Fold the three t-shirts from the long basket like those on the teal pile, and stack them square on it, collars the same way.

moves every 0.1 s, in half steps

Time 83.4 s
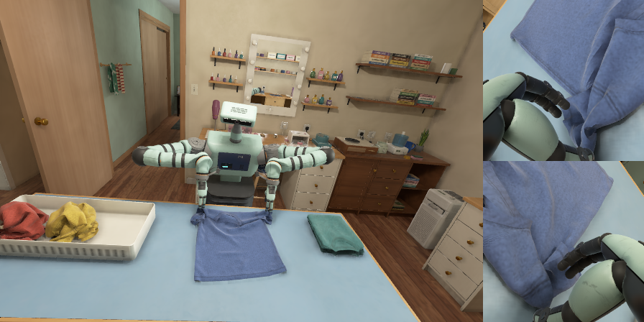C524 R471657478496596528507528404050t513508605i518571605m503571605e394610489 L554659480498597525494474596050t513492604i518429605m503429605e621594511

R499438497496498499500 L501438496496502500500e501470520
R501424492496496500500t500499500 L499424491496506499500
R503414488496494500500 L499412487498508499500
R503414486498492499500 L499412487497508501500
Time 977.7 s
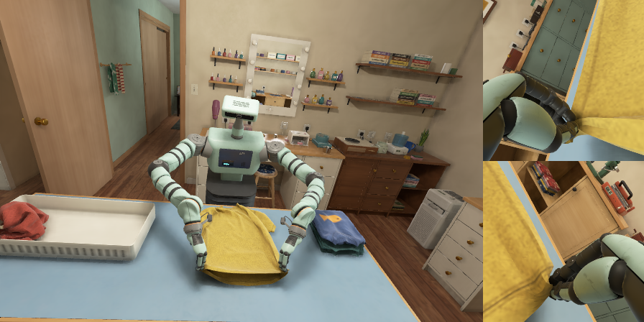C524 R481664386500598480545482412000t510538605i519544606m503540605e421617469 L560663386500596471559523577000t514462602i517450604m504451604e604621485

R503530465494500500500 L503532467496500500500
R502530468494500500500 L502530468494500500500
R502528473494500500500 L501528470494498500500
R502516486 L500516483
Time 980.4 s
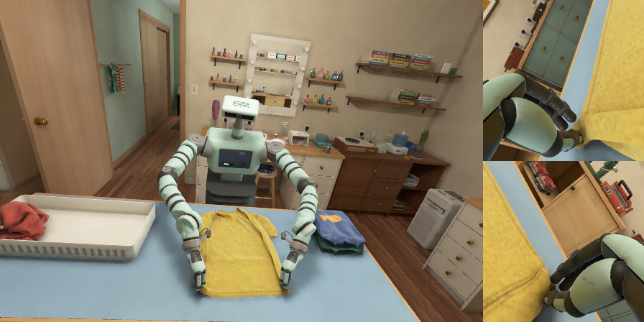C524 R481673377500597476545479413012t513527605i517551605m503551605e431623467 L561671377500595468559526577011t513473604i517449605m503449605e594627481

hold
R499496504t499496500i500504500m500505500 Lt500505500i500495500m500495500
hold
R499496504t500496500
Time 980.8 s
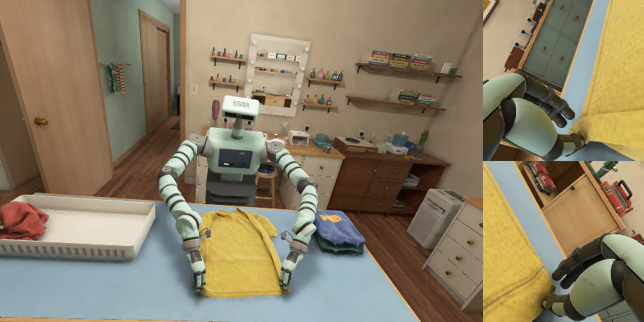C524 R481673377500597476545479413019t512523605i518555605m503555605e431623467 L561671377500595468559526576020t512477604i517444605m504445605e594627481

Ri500502500
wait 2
Rt500495500i500505500m500505500 L500496504t500505500i500495500m500495500
R499496504t500494500i500506500m500506500 Lt500506500i500494500m500494500
hold
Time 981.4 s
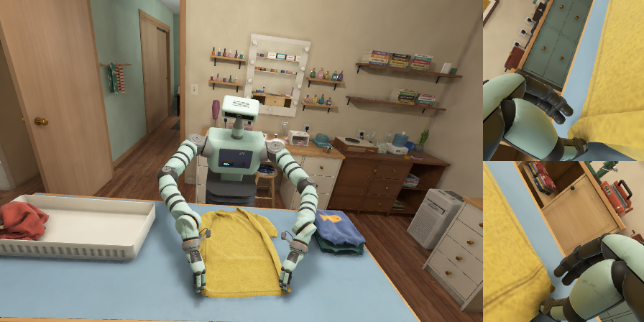C524 R481673377500597476545479413030t512518605i518561605m503561605e431623467 L561671377500595468559526576030t512482604i518439605m504439605e594627481

Ri500502500
hold
hold
Rt500495500i500504500m500504500 L501496503t500505500i500495500m500495500
Rt500494500i500506500m500505500 Lt500506500
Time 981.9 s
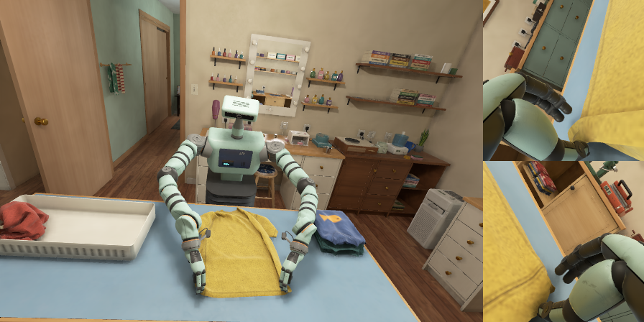C524 R481673377500597476545479413037t512515605i518564605m503564605e431623467 L561671377500595468559526576038t512486604i518435605m504435605e594627481

R499496504i500505500
Li500498500m500498500
hold
hold
R496494499496500500500 L506492500498500499500
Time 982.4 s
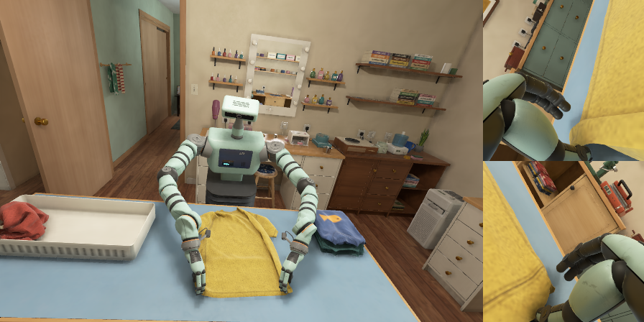C524 R481673377500597476545478413044t512511605i518568605m503567605e431623467 L562671377500595468559526576044t512489604i518433605m504432605e594627481

R492490484487500499500 L516482493494500498500
R491488475484500498500 L522476487492500499500
R491488475482500497500 L527476487489500500500
R489482485487500499500 L522474494
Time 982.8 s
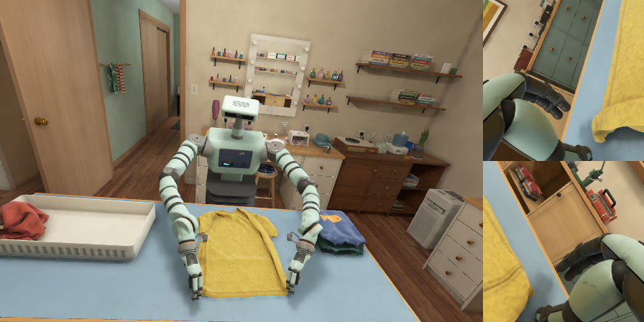C524 R479671370501594465544468416044t512511605i518568605m503567605e432624467 L567667374500593462559530575044t512489604i518432605m504432605e594626481

R487470501499498502500 L514468503500500500500
R487460512506496502500 L506466511504500500500
R487458516508496501500 L506464513506500500500
R488456514508496501500 L506466511506500500500
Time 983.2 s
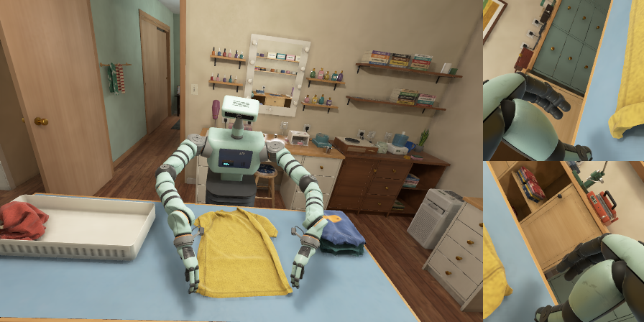C524 R476663372501595469547472416044t512511605i518568605m503567605e429620467 L569660375500594465559528576044t512489604i518432605m504432605e596623481

R488458514507496503500 L504468510506500500500
R492468514508496501500 L503474510
L501484507
R499492504
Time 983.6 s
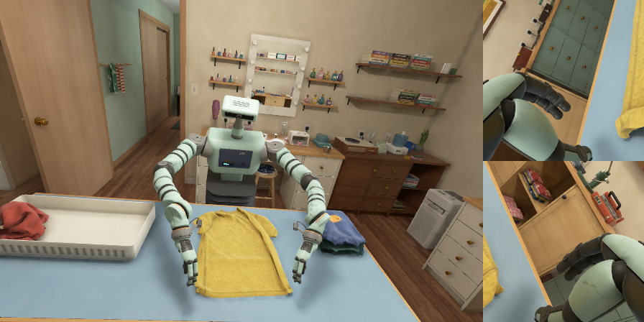C524 R474658373501596473549476416044t512511605i518568605m503567605e427617467 L570656376500595467559526576044t512489604i518432605m504432605e597620481

hold
hold
hold
R499476530504500501500e483480504 L495474528506496500500e517478507
R498454553510500502500t501501500i500499500 L491452550513492501500t500499500i500501500m500501500
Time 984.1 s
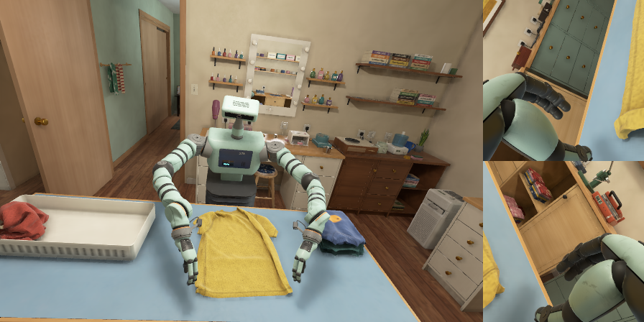C524 R474656375500596474549477416044t512511605i518568605m503567605e424615467 L569655378500595469558525578044t512489604i518432605m504432605e600618482

R496444563512500503500 L491444559513492501500
R499444562512498503500 L491446559512492503500m499500500
R500448558513498501500 L491446555514490503500m500501500
R499448556513500501500m500499500 L490448552514490502500t500499500i500501500
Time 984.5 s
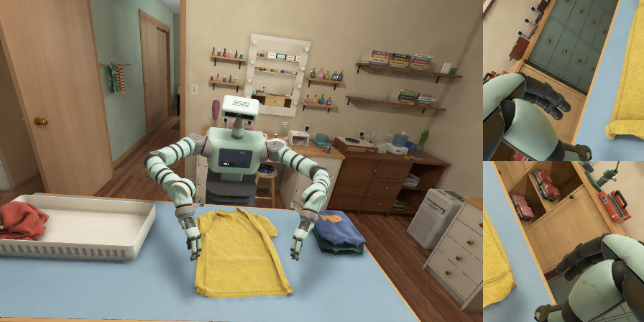C524 R474645388499598482550485415043t513512605i518567605m503567605e415606471 L568643390501598478552518583043t512488604i518433605m503433605e608609487

R499448556513500501500 L489446554514492502500
R498446558513498501500t500501500 L490446556514492502500
R498444559514498502500i500499500 L490446556514492502500
R498444558514500502500 L489446554514492503500
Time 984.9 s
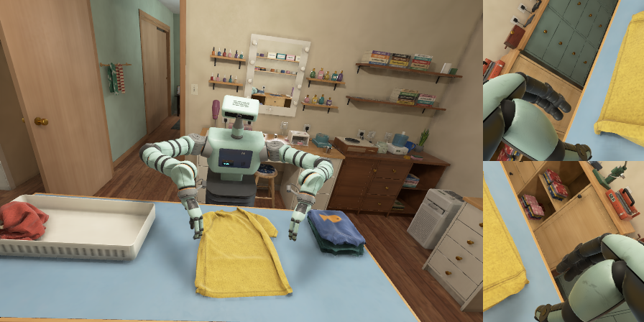C524 R474633401498600491551493414042t513512605i518567605m503566605e410599474 L566633402501599488546510588041t512488604i518434605m504434605e613600491

R499446556513500501500 L489446554514492503500
R499448556512500503500 L489448554514490502500i500501500
R498446558512498503500m500499500 L490448556514490502500t500499500
R498446558513500501500 L490446556513492501500
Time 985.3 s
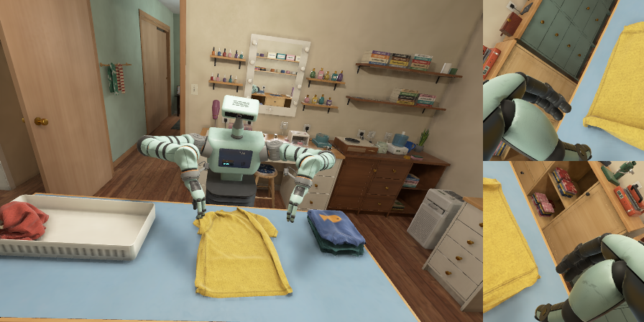C524 R473622413497600499551501414041t513513605i518566605m503566605e406591478 L564622415500600498539502592041t512488604i518435605m504434605e615592495

R500450558512502503500e497462514 L491450559511494500500
R502456559509504504500 L491456559511494500500
R504458560509506504500 L491458559510494497500
R502460559509506504500 L489460558510494497500
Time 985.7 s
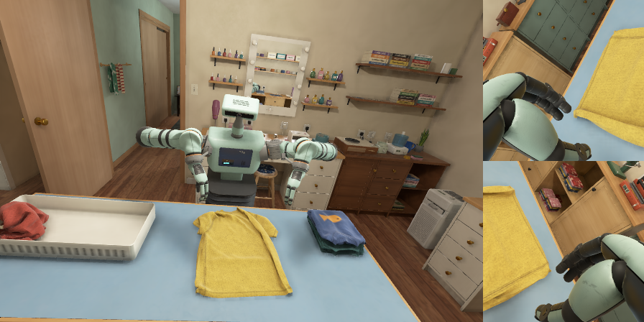C524 R474612426495600506548508413040t513513605i518566605m503565605e405583482 L562613428501600505534496594040t512487604i518435605m504434605e617585500

R500458558507506503500 L488458556510494497500
R500460558507508503500 L490458556508494497500
R501458561509506504500 L489458560507494499500
R501456561509506504500 L491456561509494499500
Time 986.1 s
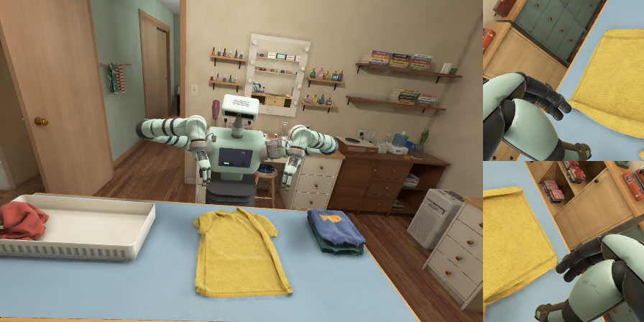C524 R474604439493599512543514411040t513513605i518566605m503565605e403576486 L560604441502599510530490595040t512487604i518435605m504434605e617578504

R502458559507506503500 L491458559510494497500
R501460556507506503500 L489460558510494497500
R501460556509506504500 L489458558508492497500
R502460559509506504500 L489458558508494497500
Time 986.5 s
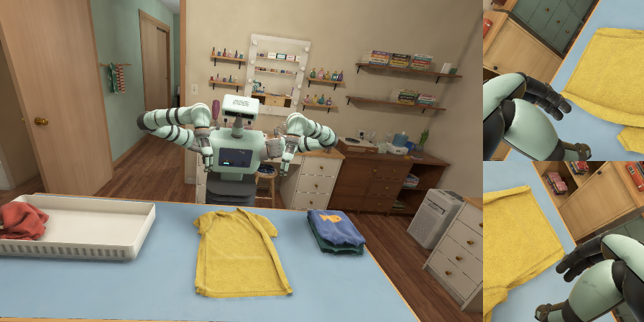C524 R474595452491598518538520410040t513513605i518566605m503565605e403569491 L558596454503599516524484596040t512487604i518435605m504434605e617571509

R502460559507506503500 L489458558509494499500
R502462555507506503500 L489462554507494499500
R501476535 L493476534505496498500
R499490513502502501500
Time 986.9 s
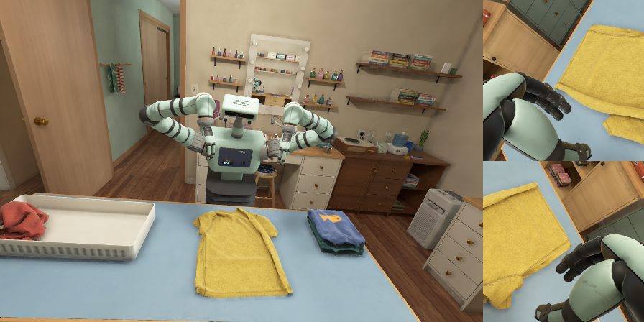C524 R475588463490597522535524409040t513513605i518566605m503565605e404563495 L556589465503598521520479596040t512487604i518435605m504434605e616566513

L500496500
hold
hold
hold
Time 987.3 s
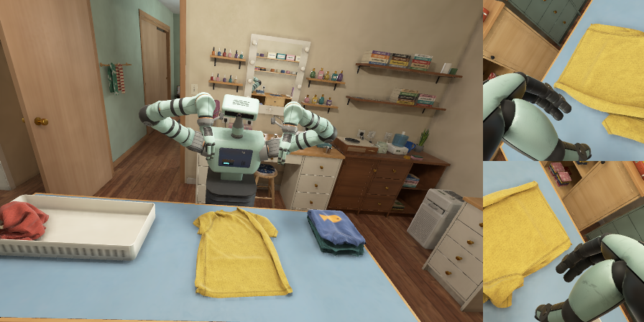C524 R475588463490597523534525409040t513513605i518566605m503565605e404563495 L556589464503598522520478595040t512487604i518435605m504434605e616565513

R495520502496500499500 L502522501497514501500m500501500
R489546500494502498500 L506546496495528502500m499500500
R488556497494502498500 L507554492494532504500t500495500i500503500m500501500
R488554497494502498500 L507554494496532505500t500499500i500501500m500501500
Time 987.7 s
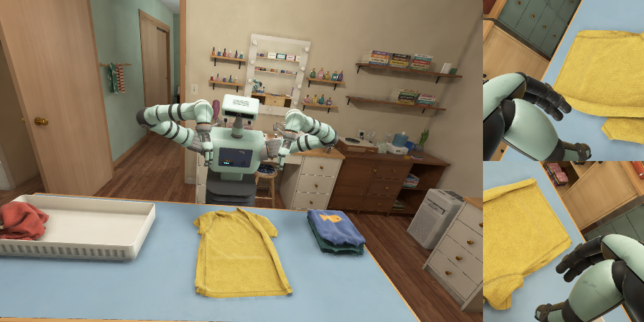C524 R473597462492598520533521408040t513513605i518566605m503565605e400567495 L557597462505598518536482591039t513486604i518435605m503434605e620572513

R487554501494502500500 L508554497496530505500t500495500i500504500m500502500
R487552501494504500500 L507554499494530504500t500501500i501500500
R487552501494504498500 L507554499494532504500t500501500i500499500m500501500
R487554501494502498500 L509554495494530504500t500501500i500499500
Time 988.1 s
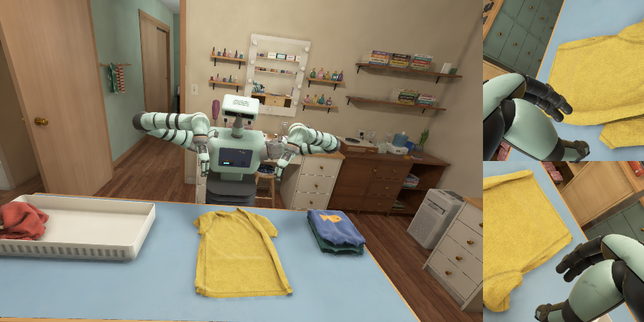C524 R470609462493599515531517407040t513513605i518566605m503565605e395573496 L558610460506599513558486580035t512484604i518437606m503436605e625581515

R487554499494502498500 L509554495494530504500
R487554499494502498500 L509554495494532504500i500501500
R487554499493502497500 L506554496494532504500m500501500
R487552499493504497500 L506554496494530504500m500499500
